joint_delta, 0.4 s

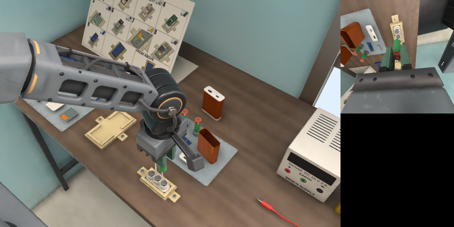R joints 26 14 111 0 55 68, 425 -179 158, 0 0 -100, -100 7 0, 17. Torso joints 505. Camera 134 -426 732, 52 40 -75, 61 -80 -1

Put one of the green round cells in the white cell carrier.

R502511504500485497494
